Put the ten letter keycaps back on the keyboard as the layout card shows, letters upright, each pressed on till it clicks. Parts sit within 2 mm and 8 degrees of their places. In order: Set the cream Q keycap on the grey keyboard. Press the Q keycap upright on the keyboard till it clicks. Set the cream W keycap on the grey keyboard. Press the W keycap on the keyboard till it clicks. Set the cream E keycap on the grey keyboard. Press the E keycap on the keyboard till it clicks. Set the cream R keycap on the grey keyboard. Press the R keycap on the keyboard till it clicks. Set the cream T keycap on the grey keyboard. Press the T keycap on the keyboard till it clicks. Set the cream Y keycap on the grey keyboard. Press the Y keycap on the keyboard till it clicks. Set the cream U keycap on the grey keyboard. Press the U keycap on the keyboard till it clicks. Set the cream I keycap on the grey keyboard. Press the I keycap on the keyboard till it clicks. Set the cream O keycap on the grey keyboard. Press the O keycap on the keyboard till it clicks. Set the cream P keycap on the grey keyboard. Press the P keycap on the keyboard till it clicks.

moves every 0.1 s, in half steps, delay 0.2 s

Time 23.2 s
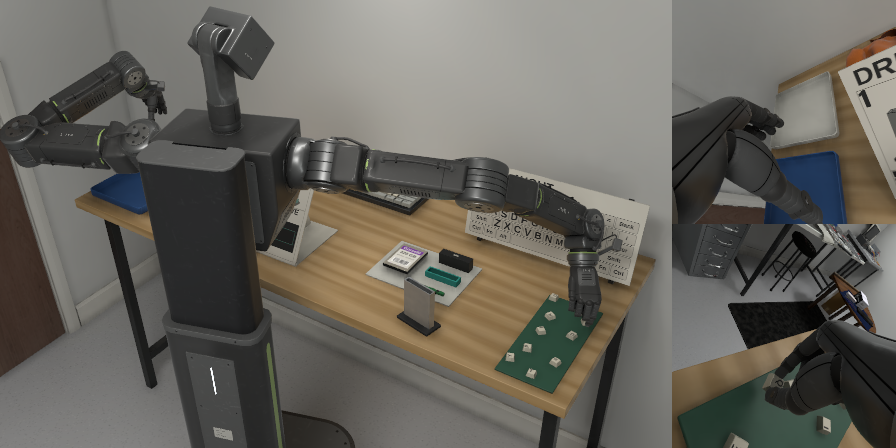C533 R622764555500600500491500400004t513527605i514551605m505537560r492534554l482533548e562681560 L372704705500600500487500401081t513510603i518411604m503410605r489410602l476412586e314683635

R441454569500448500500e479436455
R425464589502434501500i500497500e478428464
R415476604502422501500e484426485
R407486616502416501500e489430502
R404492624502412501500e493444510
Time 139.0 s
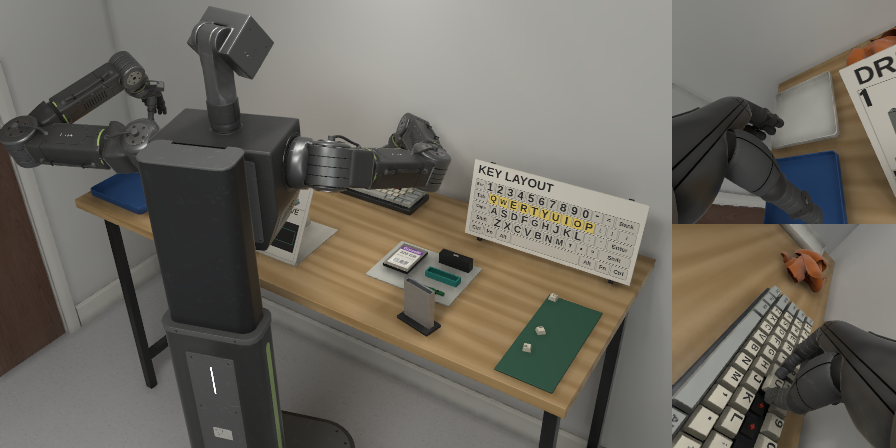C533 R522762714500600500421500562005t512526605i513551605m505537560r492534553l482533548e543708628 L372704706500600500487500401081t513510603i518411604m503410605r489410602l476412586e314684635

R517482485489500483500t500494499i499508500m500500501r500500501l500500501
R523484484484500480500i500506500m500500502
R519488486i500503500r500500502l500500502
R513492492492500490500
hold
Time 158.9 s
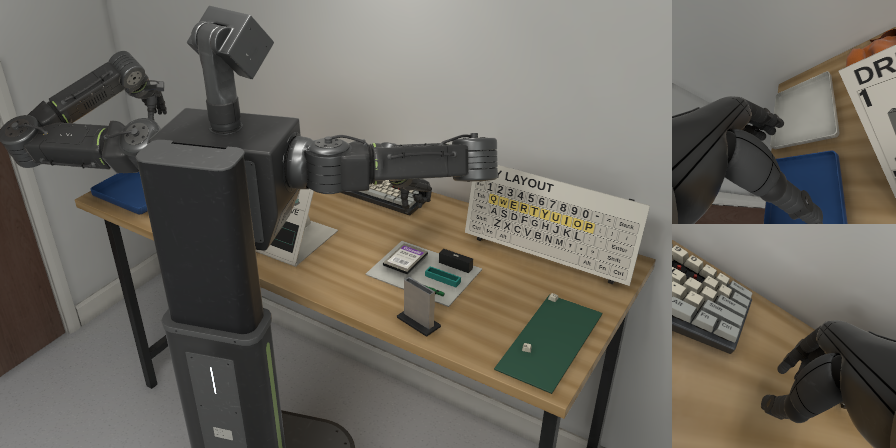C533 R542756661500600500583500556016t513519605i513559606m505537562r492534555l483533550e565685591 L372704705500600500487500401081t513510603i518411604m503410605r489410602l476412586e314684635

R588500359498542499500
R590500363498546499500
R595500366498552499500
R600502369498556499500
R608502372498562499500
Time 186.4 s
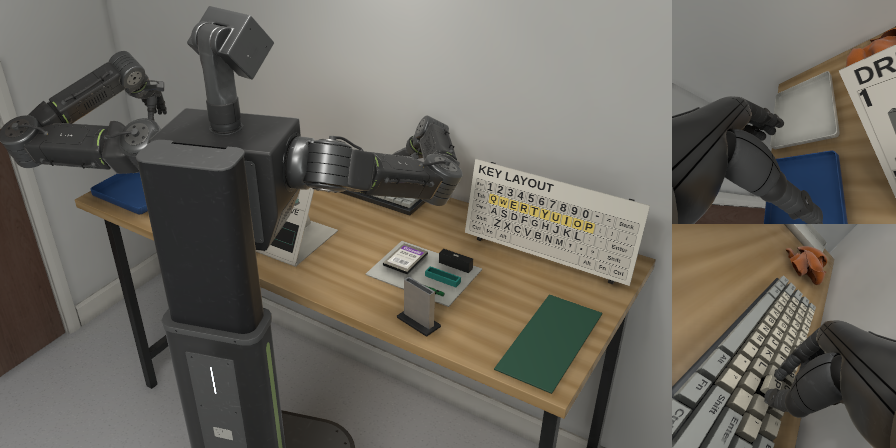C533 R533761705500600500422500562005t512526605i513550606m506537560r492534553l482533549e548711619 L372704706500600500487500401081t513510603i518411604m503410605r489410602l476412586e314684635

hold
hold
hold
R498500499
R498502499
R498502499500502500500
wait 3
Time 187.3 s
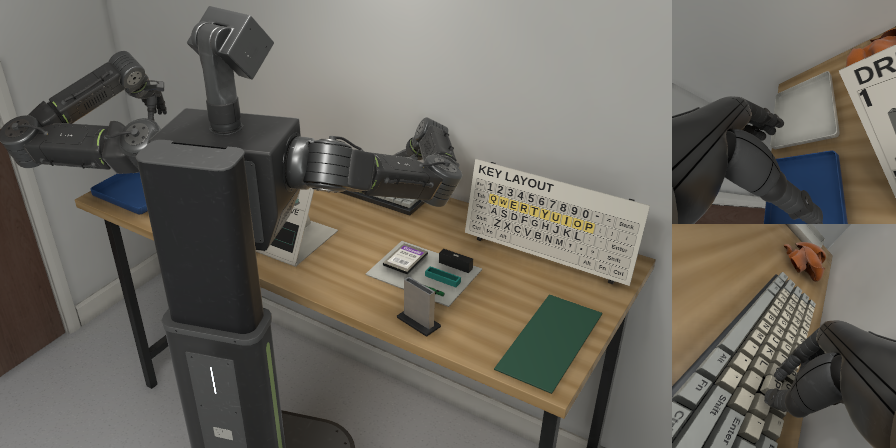C533 R533762705500600500424500564005t512526605i513549606m506537560r492534553l482533549e548712619 L372704705500600500487500401081t513510603i518411604m503410605r489410602l476412586e314684635

hold
Rt501501500i500499500
Rt500501500i500501500
Rt500499500
Rt500498500i500502500
Rt500497500i500503500
Rt500497500i500504500
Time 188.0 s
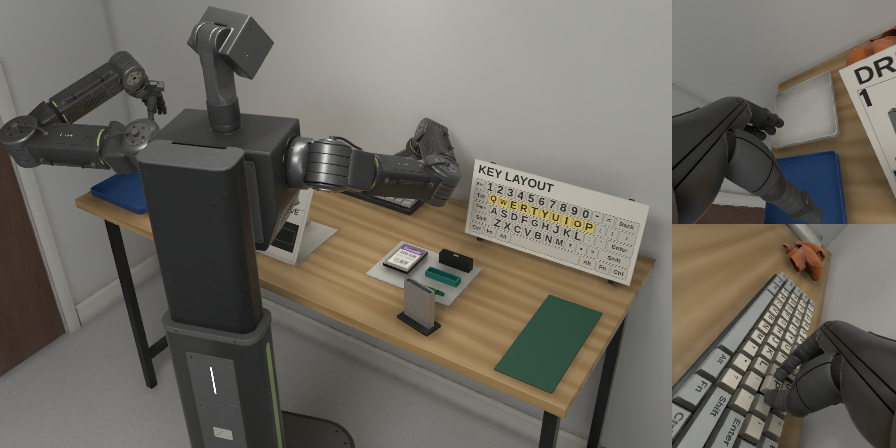C533 R533762705500600500424500565006t513525605i513549606m506537560r492534553l482533549e548712619 L372704706500600500487500401081t513510603i518411604m503410605r489410602l476412586e314684635

Rt500492500i499511500m500500501r500500501l500500501
Rt500491500i499512500
Ri499511500m500500502r500500502
Rt500495500i499507500
Rt500497499
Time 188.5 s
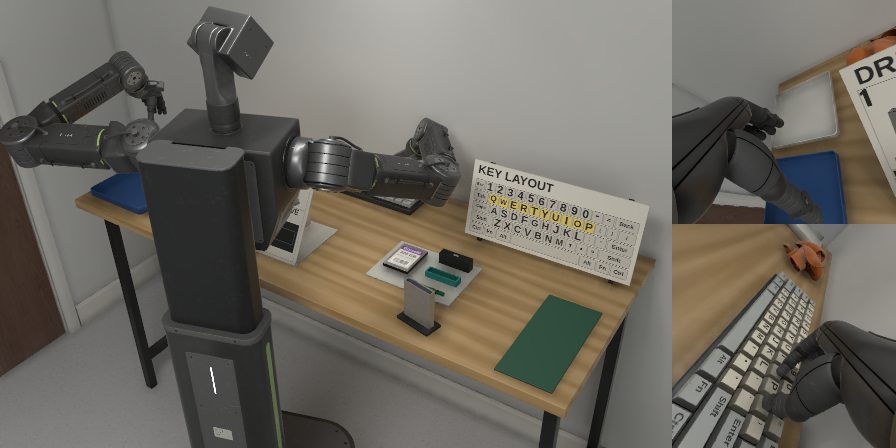C533 R533762705500600500424500565018t512517605i513559605m506537561r492534554l482533549e548712619 L372704706500600500487500401081t513510603i518411604m503410605r489410602l476412586e314684635

Rt500498499i500499500
R502496497499500497500i500496500
R507488493496500495500t501500500i500495500
R513482487490500489500t500503501
R520482480485500483500t500505501i501497500
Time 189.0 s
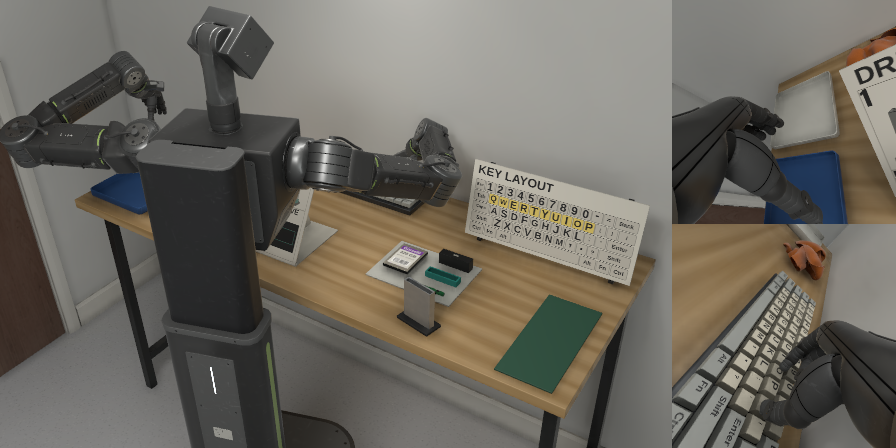C533 R533762705500600500424500565022t512514604i512562605m506536562r492534555l482533550e548712619 L372704706500600500487500401081t513510603i518411604m503410605r489410602l476412586e314684635

R520486480485500483500
R515492484490500486500t500503500
R508494491
hold
R501498498498500499500
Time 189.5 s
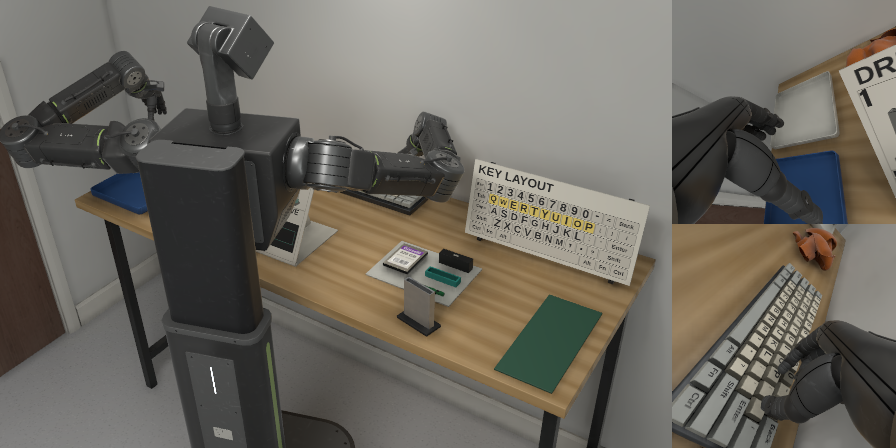C533 R536760703509599492424512564016t513519605i513559605m506536562r492534555l482533550e549709619 L372704706500600500487500401081t513510603i518411604m503410605r489410602l476412586e314684635

hold
hold
hold
R501504498
R502512497
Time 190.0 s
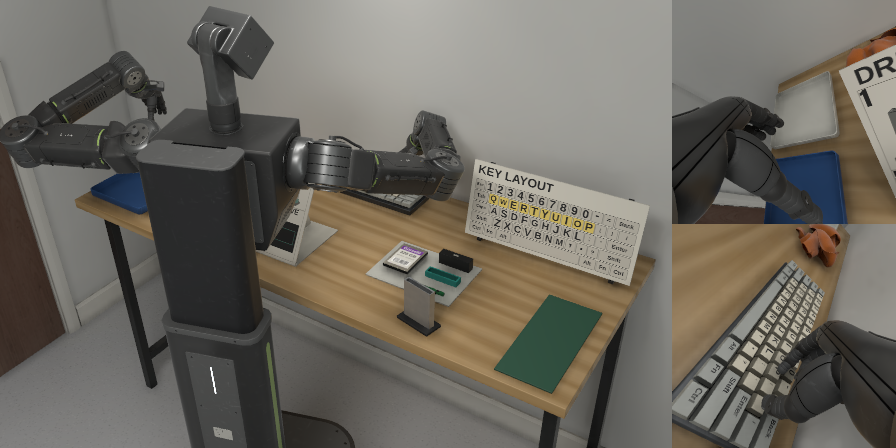C533 R537759702511599491424514564015t513520604i513559605m506536562r492534555l482533550e549709620 L372704706500600500487500401081t513510603i518411604m503410605r489410602l476412586e314684635

R502520497
R502524497
R501520498
Ri499501500
Ri499502501
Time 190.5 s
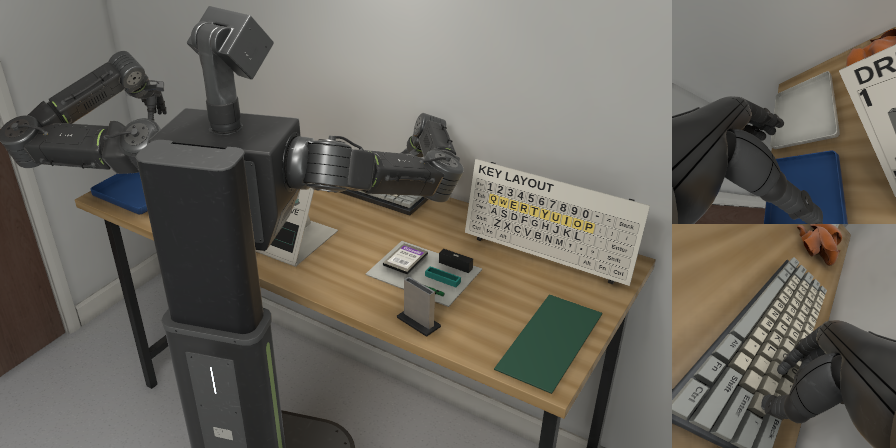C533 R537761702510599491424513564015t513520604i513557605m506536562r492534555l482533550e549709620 L372704705500600500487500401081t513510603i518411604m503410605r489410602l476412586e314684635

hold
Ri499504501
hold
R505512496t500497500i499508501
R506500494502500504500t500492500i499515501
R506486494508500510500t500487500i500523501
R494468501513504516500t500483500i500531499
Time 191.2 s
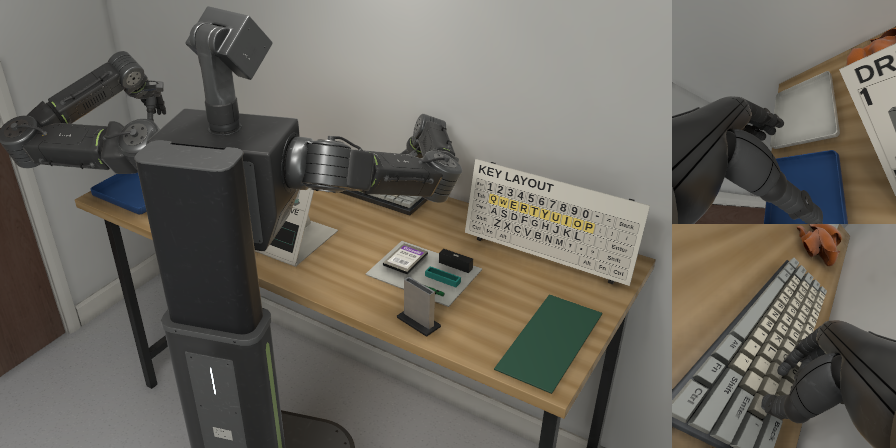C533 R537762703510599492424513564015t513519604i513557604m506537562r492534555l482533550e548710620 L371704705500600500487500401081t513510603i518411604m503410605r489410602l476412586e314684635

R481448511515510517500t500482500i501534494
R465428520513516513500t500483499i501516497
R456420526507520507500t500489498i500502500
R458426527503518502500i499494503e502474516
R465440525502516501500
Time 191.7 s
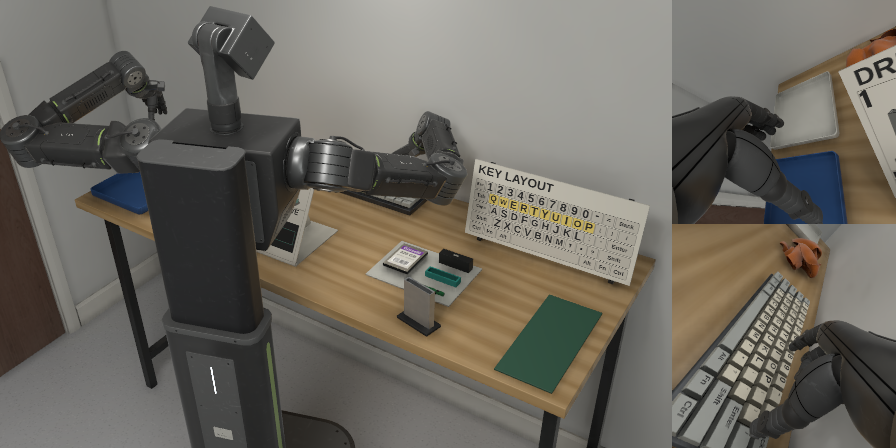C533 R535756704501600499426502567058t513495605i513595601m506537562r492534555l482533550e550710617 L372704706500600500487500401081t513510603i518411604m503410605r489410602l476412586e314684635

R478462515i500498501
R487478506t501499500
hold
hold
Rt499500500
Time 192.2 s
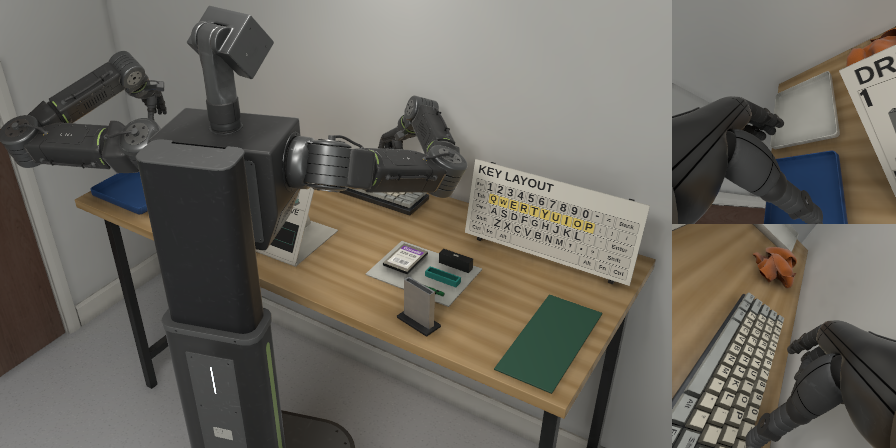C533 R529745709500600500433500574061t513490603i513589604m506537562r492534555l482533550e551706619 L372704706500600500487500401081t513510603i518411604m503410605r489410602l476412586e314684635

hold
R501500498
hold
hold
hold
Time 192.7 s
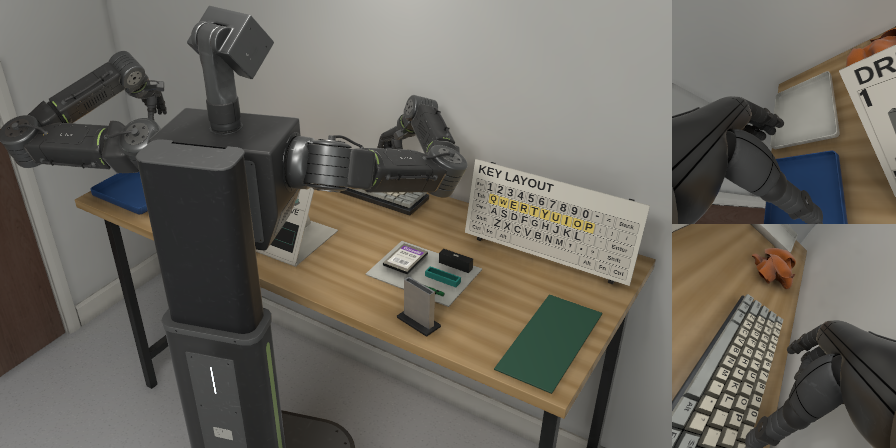C533 R528745709500600500433500574061t512489603i513589604m506537562r492534555l482533550e551706619 L372704706500600500487500401081t513510603i518411604m503410605r489410602l476412586e314684635

hold
hold
hold
hold
hold
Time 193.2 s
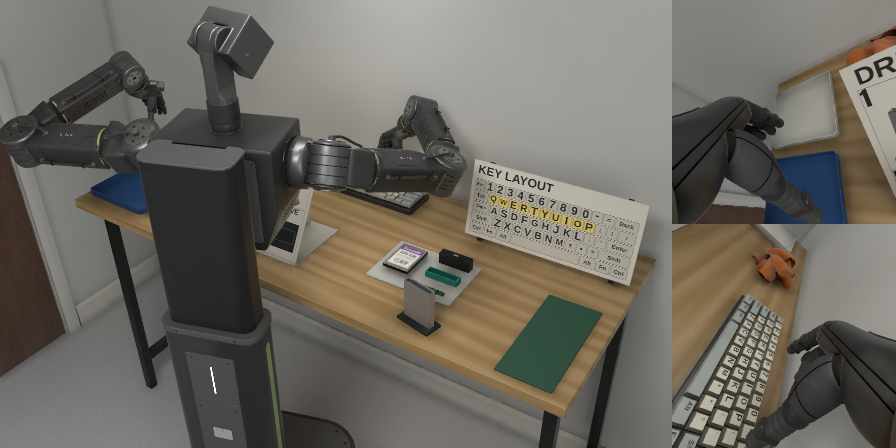C533 R528745709500600500433500574061t512489603i513589604m506537562r492534555l482533550e551706619 L372704706500600500487500401081t513510603i518411604m503410605r489410602l476412586e314684635

done
